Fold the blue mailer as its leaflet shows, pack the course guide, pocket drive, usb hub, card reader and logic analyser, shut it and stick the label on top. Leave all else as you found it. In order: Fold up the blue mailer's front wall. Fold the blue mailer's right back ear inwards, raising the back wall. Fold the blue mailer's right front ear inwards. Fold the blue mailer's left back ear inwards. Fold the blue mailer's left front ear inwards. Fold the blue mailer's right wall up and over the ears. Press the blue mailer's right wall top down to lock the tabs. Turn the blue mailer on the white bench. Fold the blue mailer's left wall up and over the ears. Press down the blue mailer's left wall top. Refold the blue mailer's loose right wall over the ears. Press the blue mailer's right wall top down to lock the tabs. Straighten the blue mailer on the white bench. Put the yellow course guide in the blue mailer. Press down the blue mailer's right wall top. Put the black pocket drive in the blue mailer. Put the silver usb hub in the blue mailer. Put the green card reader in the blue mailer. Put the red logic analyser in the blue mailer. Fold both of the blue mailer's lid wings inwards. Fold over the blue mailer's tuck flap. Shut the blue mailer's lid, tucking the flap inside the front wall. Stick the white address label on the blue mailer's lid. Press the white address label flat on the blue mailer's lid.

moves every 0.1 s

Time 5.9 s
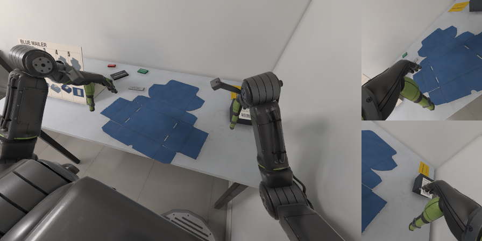C549 R550595342500600500541500591096t515488623i521606624m504606625r487607622l472604602e565601272 L422588357500600500459500409096t515512623i521394624m504394625r487393622l472396602e387590286 E524549

R501499499 L501499499
L510500498501502499500
L525503498503504498500
L534504498504505498500
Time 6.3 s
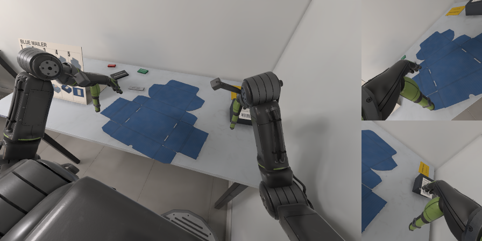C549 R550595342500600500541500591096t515488623i521606624m504606625r487607622l472604602e565601272 L429589357502600502455503411096t515512623i521394624m504394625r487393622l472396602e388590286 E524549

L536503498504506498500
L535503498504506497500
L535505498504506497500
L535506498504506497500
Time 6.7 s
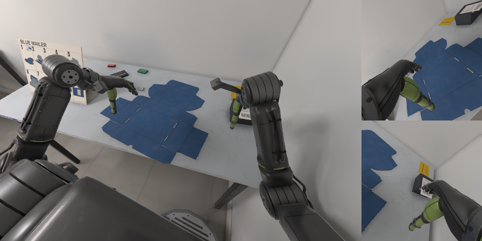C549 R550595342500600500541500591096t515488623i521606624m504606625r487607622l472604602e565601272 L444592357505600507448509415096t515512623i521394624m504394625r487393622l472396602e390592288 E524549

L535505498504506497500
R500499498 L535504498504505497500
L536504498504505497500
L536504497504506497500
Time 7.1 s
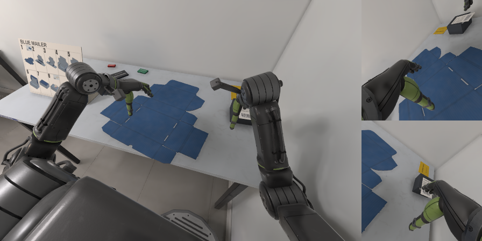C549 R550595342500600500541500591096t515488623i521606624m504606625r487607622l472604602e565601272 L457594357510599512442515420096t515512623i521394624m504394625r487393622l472396602e392593291 E524549

L535505497504506497500
L535505497504506497500
L536505497504506497500
L535505497504506497500
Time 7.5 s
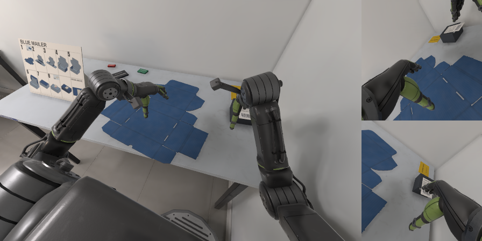C549 R550595342500600500541500591096t515488623i521606624m504606625r487607622l472604602e565601272 L475597356515597516435522427096t515512623i521394624m504394625r487393622l472396602e397596296 E524549

L534504497504506498500
L526503498503504498500
hold
hold
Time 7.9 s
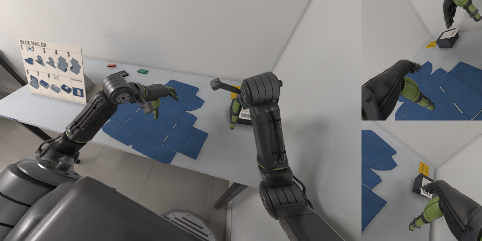C549 R550595342500600500541500591096t515488623i521606624m504606625r487607622l472604602e565601272 L483598356518597519433526431096t515512623i521394624m504394625r487393622l472396602e402599299 E524549

hold
hold
hold
R501499499 L501498498
hold
L501498498
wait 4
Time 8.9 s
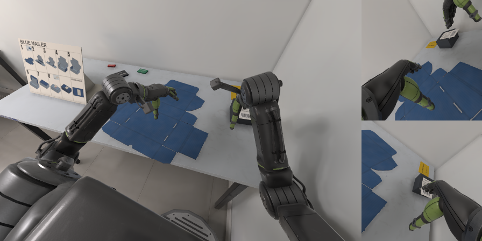C549 R550595342500600500541500591096t515488623i521606624m504606625r487607622l472604602e565601272 L483598356518597519433526431096t515512623i521394624m504394625r487393622l472396602e403599299 E524549

R502499498 B500501500
R503499498 B500502500
R503499498 B500503500
R502499498 B500503500
